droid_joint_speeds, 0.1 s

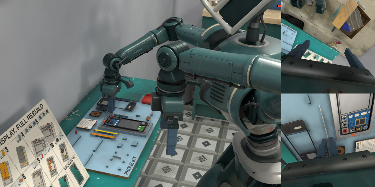R joints 83 69 -104 96 -95 69 -132, 434 -399 819, 1 0 -100, 35 94 0, 11. L joints -6 123 27 128 -53 84 -134, 306 282 1098, 0 0 -100, 0 100 0, 110. Torso joints 380. Base. Camera 456 1147 1625, -8 -90 -43, -100 7 4

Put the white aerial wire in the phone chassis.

[-0.05, -0.03, -0.02, 0.00, -0.03, -0.06, 0.04, 0.90, 0.00, 0.00, 0.00, 0.00, 0.00, 0.00, 0.00, 0.00, 0.000, 0.000, 0.000, 0.00]
